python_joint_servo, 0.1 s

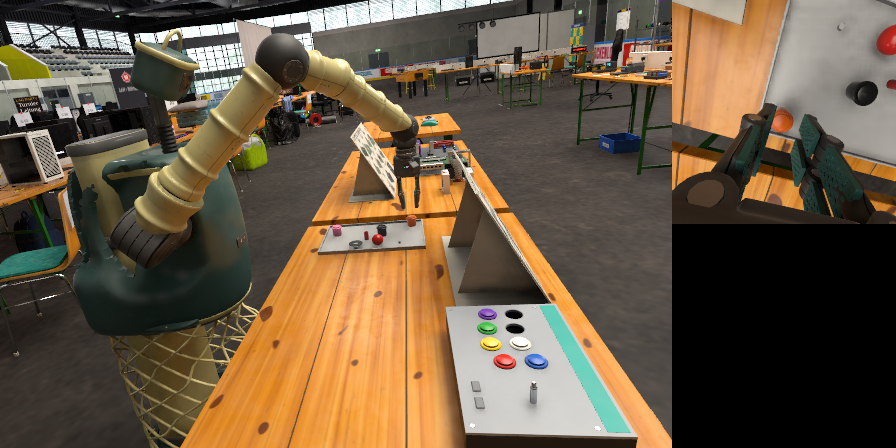R joints 135 -9 46 87 -31 -59 -33, 688 235 92, 0 -1 -100, -100 -2 0, 29. Torso joints 454. Base. Camera 728 -1064 515, -21 92 -34, 98 17 -13
arm.servo_j([2.364, -0.156, 0.810, 1.512, -0.538, -1.029, -0.577])
arm.gripper.move(0.029)
torso.move(0.454)
base.move(0.000, 0.000, 0.000)

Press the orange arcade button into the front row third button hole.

arm.servo_j([2.355, -0.164, 0.811, 1.506, -0.542, -1.018, -0.569])
